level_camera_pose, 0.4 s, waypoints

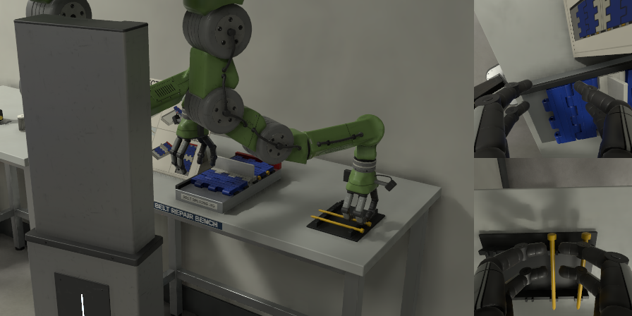R 339 768 1580, -1 100 0, -56 0 -83, 15, tips 18 -15 131, 18 15 130, -18 15 131, -18 -15 131. L -123 704 1814, 0 100 1, 77 0 64, 60, tips 18 38 146, 18 -38 147, -18 -44 147, -18 60 147. Base. Camera 795, 0 35 94, 100 -1 0
R585692645499600500444500417015t500500500i500500500m500500500r500500500 L469676704500600501577500564060t500500500i500500500m500500500r500500500 B500500500

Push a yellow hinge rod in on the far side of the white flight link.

R585694645500600500444500417014i500500501 L469676704500600501577500564059i500500501
